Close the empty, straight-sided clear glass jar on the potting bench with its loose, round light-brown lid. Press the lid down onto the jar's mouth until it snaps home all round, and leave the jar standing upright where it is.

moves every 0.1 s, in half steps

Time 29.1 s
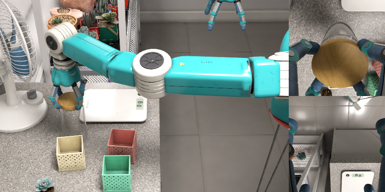C538 R557686597500600500427500431126t500427623i572500623m500572623r428500623e617653630 L435714534495600502572502569068t500545623i539500623m500464622r459500623e498665492

Li457503479m499542478r546503477
Li457503479m498542478r546503477
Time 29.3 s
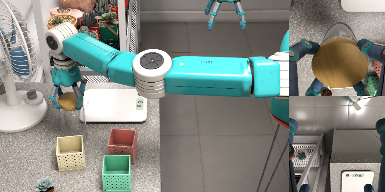C538 R557686597500600500427500431126t500427623i572500623m500572623r428500623e617653630 L435714534495600502573502569068t500545623i539500623m500464622r459500623e498665492

L501500498i457503479m498542478r546503477
L503504497i457503479m498542478r546503477
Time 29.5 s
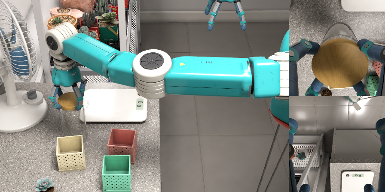C538 R557686597500600500427500431126t500427623i572500623m500572623r428500623e617653630 L435714534495600502572502569068t500545623i539500623m500464622r459500623e498665492

L504508499i457503479m498542478r546503477
L501508498i457503479m498542478r546503477
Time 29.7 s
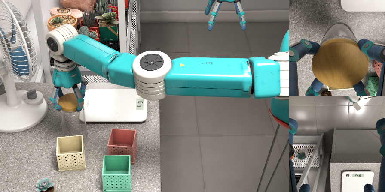C538 R557686597500600500427500431126t500427623i572500623m500572623r428500623e617653630 L435716534495600502573502569068t500545623i539500623m500464622r459500623e498666492

L501508498i457503479m498541478r547503477
L502508499i457503479m498541478r547503477
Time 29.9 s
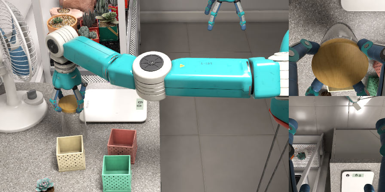C538 R557686597500600500427500431126t500427623i572500623m500572623r428500623e617653630 L435717534495600502572502569068t500545623i539500623m500464622r459500623e498666492

L502508499i457503479m498541478r547503477
L502508499i457504479m498541478r547503477
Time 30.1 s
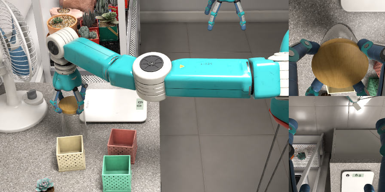C538 R557686597500600500427500431126t500427623i572500623m500572623r428500623e617653630 L435718534495600502572502569068t500545623i539500623m500464622r459500623e498667492

L501508498i457504479m498541478r547504477
L501506498i457504479m498541478r547504477
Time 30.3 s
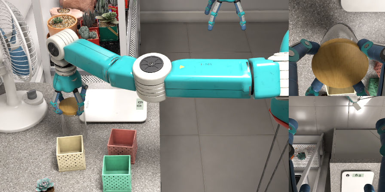C538 R557686597500600500427500431126t500427623i572500623m500572623r428500623e617653630 L435719534495600502572502569068t500545623i539500623m500464622r459500623e498668492

L501506498i457504479m498541478r547504476
L502508499i457504479m498541479r547504477
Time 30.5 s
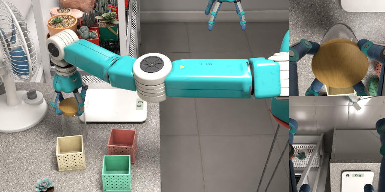C538 R557686597500600500427500431126t500427623i572500623m500572623r428500623e617653630 L435719534495600503572502569068t500545623i539500623m500464622r459500623e498668492

L501512498i457504479m498541479r547504477
L501516498i457504479m498541479r547504477
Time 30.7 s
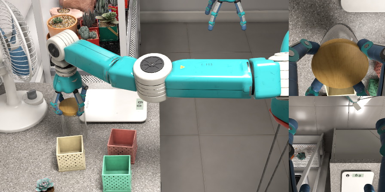C538 R557686597500600500427500431126t500427623i572500623m500572623r428500623e617653630 L435720534495600503572502569068t500545623i539500623m500464622r459500623e498668492

L500498500500500500500i457504479m498541479r547504477
Lt500465487i457504479m498541479r547504477
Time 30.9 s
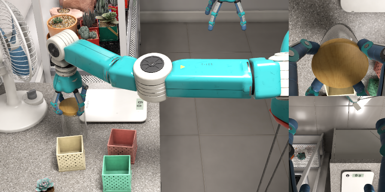C538 R557686597500600500427500431126t500427623i572500623m500572623r428500623e617653630 L435719534495600503572502569068t500545623i539500623m500464622r459500623e498668492

L499500498i457504480m498541479r547504477
Li457504480m498541479r547504477
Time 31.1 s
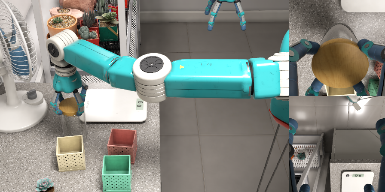C538 R557686597500600500427500431126t500427623i572500623m500572623r428500623e617653630 L435719534495600503572502569068t500545622i539500623m500464622r459500623e498668492

Li457504480m498541479r547504477
Li457504480m498540479r547504477
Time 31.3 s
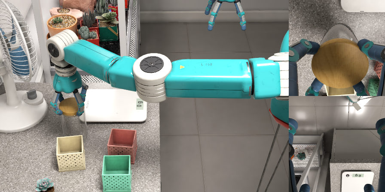C538 R557686597500600500427500431126t500427623i572500623m500572623r428500623e617653630 L435720534495600503572502569068t500545622i539500623m500464622r459500623e498668492

Lt500466489i459503481m498539481r546503478
L501498498t500483497i478502494m499521494r524502494
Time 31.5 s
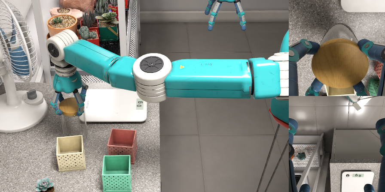C538 R557686597500600500427500431126t500427623i572500623m500572623r428500623e617653630 L435719534495600503572502569068t500545622i539500623m500464622r459500623e498668492

Lt500501500i500500501m500500501r500500501
L501496498t500502500i501500500m500499500r499500500
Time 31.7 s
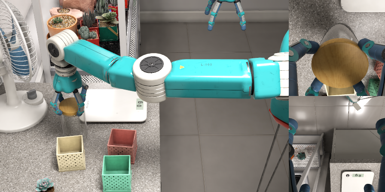C538 R557686597500600500427500431126t500427623i572500623m500572623r428500623e617653630 L435719534495600503572502569071t500547622i541500623m500462623r458500623e498668492

Lt500503500i502500500m500498500r497500500
L502494499t500503500i503500500m500497500r497500500
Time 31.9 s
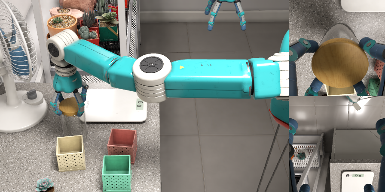C538 R557686597500600500427500431126t500427623i572500623m500572623r428500623e617653630 L435719534495600503572502569074t500548622i542500623m500461623r456500623e498668491

L502486499t500508500i511500500m500486500r491500500
L502470499t500514501i519500500m500479500r485500500
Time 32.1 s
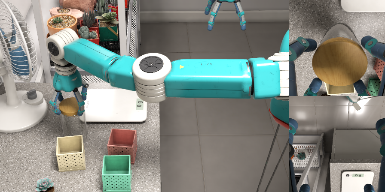C538 R557686597500600500427500431126t500427623i572500623m500572623r428500623e617653630 L435718534495600503572502569084t500553623i547500624m500455623r452500624e498667491

L501454498t500509501i515500500m500482500
L509438495
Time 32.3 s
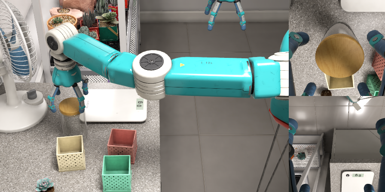C538 R557686597500600500427500431126t500427623i572500623m500572623r428500623e617653630 L436713534495600503572502569104t500560623i558500624m500443624r443500624e497665491

L522424491m500497500
L535426485
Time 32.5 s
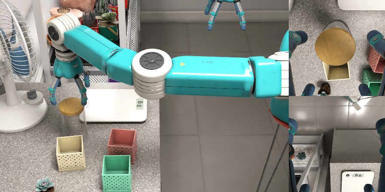C538 R557686597500600500427500431126t500427623i572500623m500572623r428500623e617653630 L439705533495600503572502569105t500560623i559500624m500441623r441500623e497662487

L549438481
L549454481500500500500
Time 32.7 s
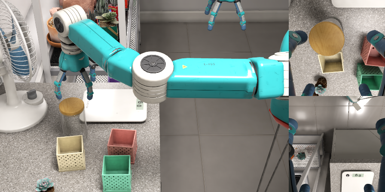C538 R557686597500600500427500431126t500427623i572500623m500572623r428500623e617653630 L444699531495600503572502569105t500560623i559500624m500441624r441500623e497660481

L537466485
L522480491
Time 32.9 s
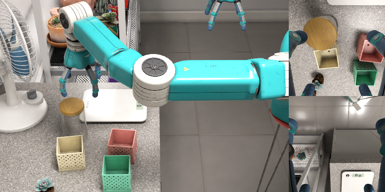C538 R557686597500600500427500431126t500427623i572500623m500572623r428500623e617653630 L448697530495600503572502569105t500560623i559500624m500441624r441500623e497658476

L510488497
hold
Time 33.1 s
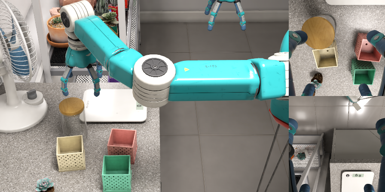C538 R557686597500600500427500431126t500427623i572500623m500572623r428500623e617653630 L448696530495600503572502569105t500560623i559500624m500441624r441500623e497658475

L501496498
hold
